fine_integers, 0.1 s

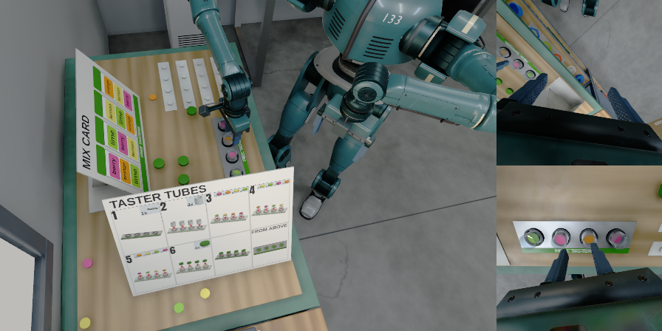R 451 -149 86, 0 0 -100, -40 -91 0, 41. L 396 129 265, 0 0 -100, 0 100 0, 110. Base. Camera 936 207 945, -44 -25 -86, -63 78 9
45121,-14934,8588,30728,-6486,71,4149,39636,12934,26528,-25,31411,-17,11000,0,0,0

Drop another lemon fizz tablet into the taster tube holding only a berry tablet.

42128,-18160,8743,31166,-3905,60,4148,39631,12912,26535,-26,31408,-6,11000,6,6,1
